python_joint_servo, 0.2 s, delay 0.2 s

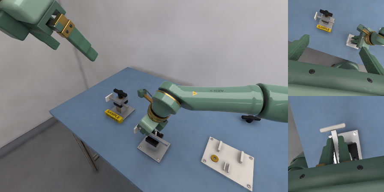R joints 96 16 -99 100 -121 71 5, 466 49 960, 17 34 -93, 88 -47 -1, 11. L joints 123 56 -66 123 -122 121 9, 418 206 1280, 55 -18 -82, -35 -94 -4, 110. Torso joints 328. Base. Camera 155 11 1376, 77 10 -63, 13 -99 0
right.servo_j([1.684, 0.282, -1.726, 1.749, -2.112, 1.245, 0.095])
right.gripper.move(0.011)
left.servo_j([2.139, 0.971, -1.145, 2.147, -2.133, 2.106, 0.150])
left.gripper.move(0.110)
torso.move(0.328)
base.move(0.000, 0.000, 0.000)

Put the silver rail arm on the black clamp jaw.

right.servo_j([1.669, 0.283, -1.736, 1.747, -2.126, 1.233, 0.101])
right.gripper.move(0.000)
left.servo_j([2.139, 0.972, -1.145, 2.147, -2.132, 2.106, 0.150])
base.move(0.000, 0.000, 0.001)
